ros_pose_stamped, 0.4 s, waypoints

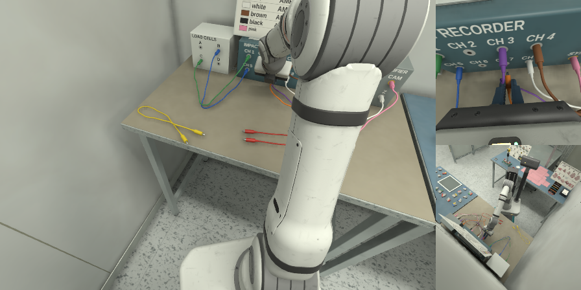R 641 -182 51, 51 -32 -80, -53 -85 0, 11. Base. Head -10 49. Camera 0 136 475, 64 -11 -76, -17 -98 0
pose: {position: {x: 0.6409, y: -0.1822, z: 0.0505}, orientation: {x: 0.911, y: -0.262, z: 0.306, w: 0.088}}
gripper: {position: 0.0109}
base: {forward: 0.0000, left: 0.0000, turn_left: 0.000}
head: {pan: -0.175, tilt: 0.859}

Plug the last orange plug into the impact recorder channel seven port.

pose: {position: {x: 0.6440, y: -0.1762, z: 0.0509}, orientation: {x: 0.911, y: -0.262, z: 0.306, w: 0.087}}
gripper: {position: 0.0000}
base: {forward: -0.0001, left: 0.0000, turn_left: 0.000}
